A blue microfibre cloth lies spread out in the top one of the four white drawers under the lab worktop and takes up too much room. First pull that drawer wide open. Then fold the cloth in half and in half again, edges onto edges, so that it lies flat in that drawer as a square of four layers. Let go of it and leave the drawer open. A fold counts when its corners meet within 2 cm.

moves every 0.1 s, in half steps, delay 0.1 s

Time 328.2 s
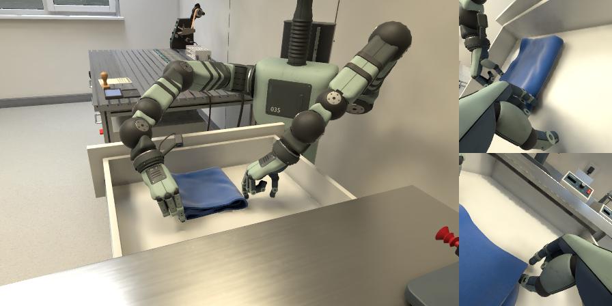C527 R480612386532595495538482409010t513523604i513556605m505536562r492534556e468560482 L525612407505600501599495509033t513492604i512430605m505464563r492466555e597526444

hold
L505474504
L501452503
R501498503 L472448490
L436462476
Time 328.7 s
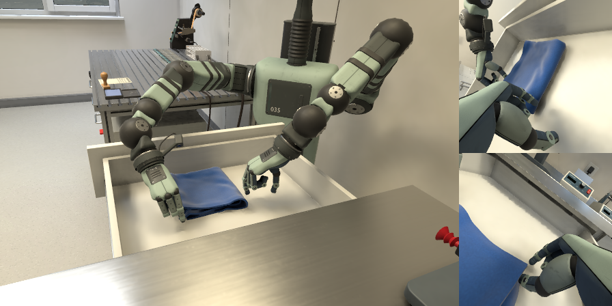C527 R480612386532595495538482409010t513523604i513556605m505536562r492534556e468560482 L525607407505600500599495510033t513492604i512430605m505464563r492466555e598524446

L411480464
L400492458
L400496460
L407498462
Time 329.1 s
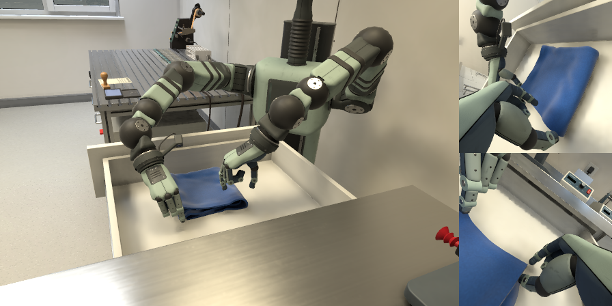C527 R480612386532594495538482409010t513523604i513556605m505536562r492534556e468561481 L509602401506600501599494509033t513492604i512430605m505464563r492466555e585531444

L428502469
R503498503 L450510479
L474518489
L491526497
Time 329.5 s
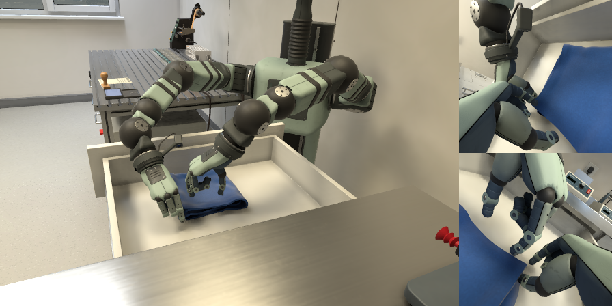C527 R480612386532594495538482409010t513523604i513556605m505536562r492534556e468560481 L492603394506600501599494509033t513492604i512430605m505464563r492466555e570548443

L500528500
L504526501
L504516501
hold
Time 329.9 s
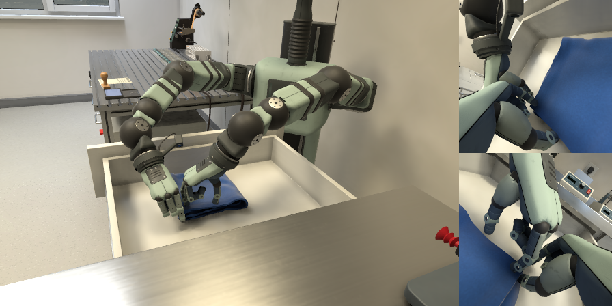C527 R480612386532594495538482409010t513523604i513556605m505536562r492534556e468560481 L491609394505600500599495509033t513492604i512430605m505464563r492466555e568552442

hold
L503498503
hold
Li501500500
hold
L505498504
hold
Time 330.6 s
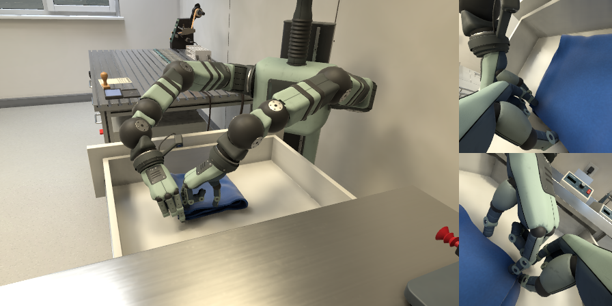C527 R480612386532594495538482409010t513523604i513556605m505536562r492534556e468561481 L491610394505600500599495509033t513492604i513430605m505464563r492466555e568552442

hold
hold
R499486502 L503500503
R494474500 Li499500500
R486466504 L503496503
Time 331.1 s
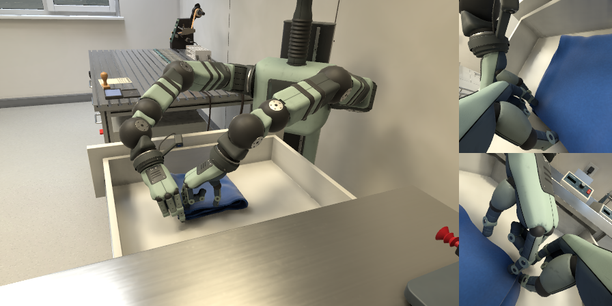C527 R480611386532594495538482409010t513523604i513556605m505536562r492534556e468560481 L491610394505600500599495509033t513492604i513430605m505464563r492466555e568552442

R481468513 L503492503
R475470523499502504500 L503488503
R475472532497502508500 L503482503
R474472540497502509500 L511476499
